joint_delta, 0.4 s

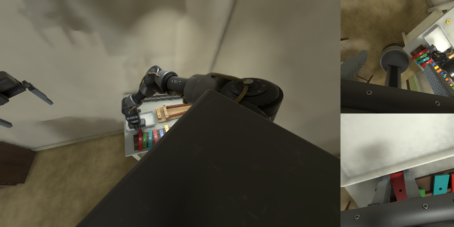R joints 67 14 -120 66 -50 -8 5, 509 -176 24, 1 0 -100, -63 -77 0, 24. L joints 117 6 -109 71 -84 30 152, 590 102 503, 0 0 -100, 0 -100 0, 110. Torso joints 917. Base. Head -49 57. Camera 96 -52 819, 36 -41 -84, -75 -66 0

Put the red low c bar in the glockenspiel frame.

R510496507506487503508476 B500500500 E501500
